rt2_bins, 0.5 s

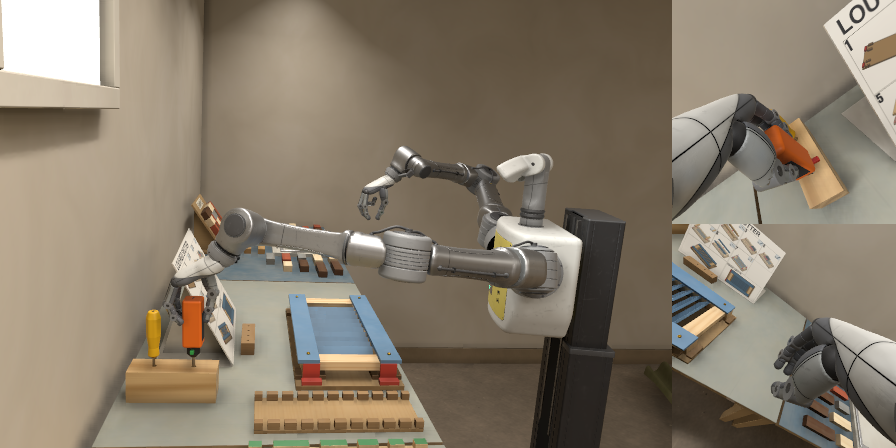R 493 -399 1137, 0 0 -100, 98 21 0, 18, tips 16 34 134, 26 68 135, 7 68 135, -11 43 71. L 864 431 1025, -2 -2 -100, -99 -16 3, 36, tips 14 -23 134, 26 -75 135, 7 -76 135, -11 -73 131. Base. Camera 484 1606 1475, 7 -98 -18, -99 -8 6

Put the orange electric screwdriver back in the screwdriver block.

0 128 128 128 128 128 128 210 128 128 128 128 128 128 128 128 128 128 128 128 128 128 126 128 128 128 162 128 162 141 130 109 134 129 117 131 127 123 129 128 128 128
